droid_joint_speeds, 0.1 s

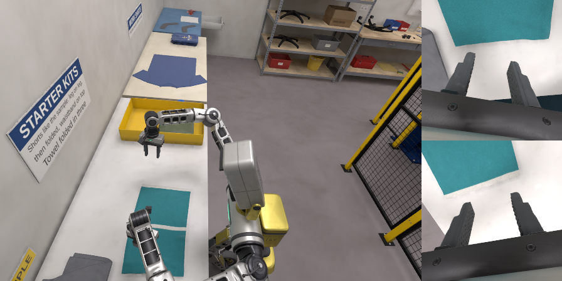R joints -36 135 39 78 133 -87 -63, 479 -323 1112, 3 15 -99, 98 -18 0, 50. L joints 110 29 -97 93 107 -92 -46, 449 97 1027, 0 0 -100, -94 35 0, 44. Torso joints 377. Base. Camera 295 496 2010, -9 -72 -68, -99 3 11

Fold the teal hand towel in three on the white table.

[0.00, 0.00, 0.00, 0.00, 0.00, 0.00, 0.00, 0.54, -0.19, -0.04, 0.00, -0.14, -0.19, 0.05, -0.78, 0.60, 0.000, 0.000, 0.000, 0.00]
